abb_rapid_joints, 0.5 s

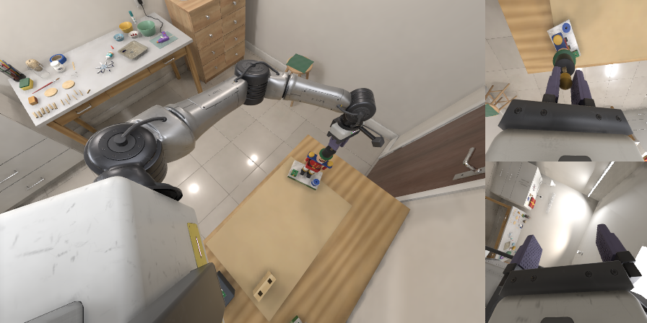R joints 139 6 9 102 143 -54 102, -157 -241 1080, -85 49 -20, -41 -35 84, 94. L joints 73 35 -78 76 -95 79 -45, 627 206 363, 3 -21 -98, -99 -12 0, 21. Torso joints 579. Base. Head 69 67. Camera 181 54 904, 14 36 -92, 93 -36 0
T_ROB_R: MoveAbsJ [138.9,6.5,8.8,102.4,143.4,-53.8,102.1], vmax, fine, tool0;
T_ROB_R: g_MoveTo 94.0;
T_ROB_L: MoveAbsJ [73.1,35.2,-78.3,75.7,-95.2,79.5,-44.6], vmax, fine, tool0;
T_ROB_L: g_MoveTo 21.4;
Set_torso [579.4];
Set_base [0.0,0.0,0.0];
Set_head [68.6,67.0];

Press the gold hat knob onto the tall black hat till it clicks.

T_ROB_L: MoveAbsJ [72.9,34.2,-78.6,75.1,-95.8,79.1,-43.8], vmax, fine, tool0;
T_ROB_L: g_MoveTo 0.7;
Set_base [-0.1,0.0,0.0];
